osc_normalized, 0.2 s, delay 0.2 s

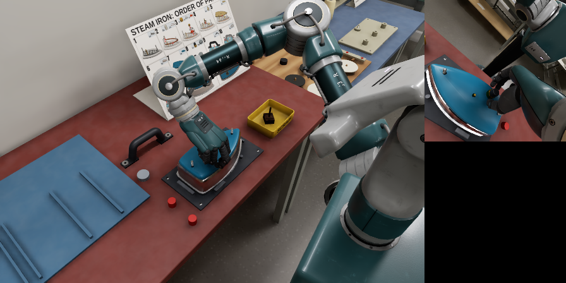R 405 -128 95, 0 0 -100, -100 0 0, 30, tips 15 24 125, 24 69 125, 6 69 125, -10 40 66, -22 40 59. Base. Camera 113 308 707, 38 -57 -72, -83 -56 0

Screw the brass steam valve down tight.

[0.001, -0.004, -0.001, -0.007, -0.006, 0.231, 0.39, 0.000, 0.000, 0.000, 0.000, 0.000, 0.000, 0.000, 0.000, 0.000, 0.000, 0.000, 0.000, 0.000, 0.000, 0.000, 0.000, 0.000, 0.000]
